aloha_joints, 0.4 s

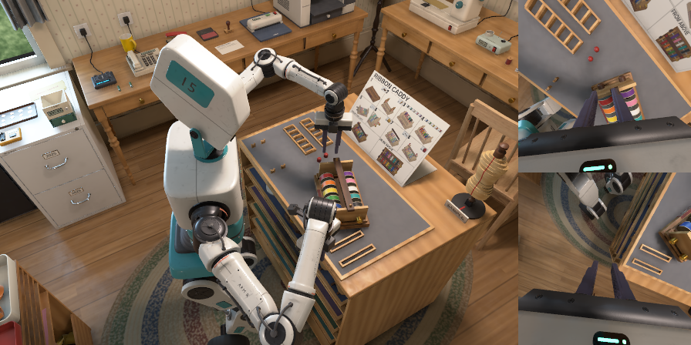R joints 80 63 -57 127 -78 112 117, 340 -271 193, 0 0 -100, 79 61 0, 32. L joints 112 38 -106 92 107 -87 126, 495 196 177, 1 -1 -100, 97 -26 1, 34. Torso joints 345. Base. Camera 174 -797 1212, 3 66 -75, 99 -11 -6
[1.962, 0.668, -1.855, 1.603, 1.872, -1.517, 2.193, 0.27, 1.404, 1.108, -0.991, 2.212, -1.362, 1.960, 2.040, 0.25, 0.345, 0.000, 0.000, 0.000]

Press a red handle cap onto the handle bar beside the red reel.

[1.921, 0.891, -1.901, 1.670, 1.788, -1.495, 1.913, 0.27, 1.405, 1.106, -0.990, 2.211, -1.362, 1.962, 2.040, 0.25, 0.345, 0.000, 0.000, 0.000]
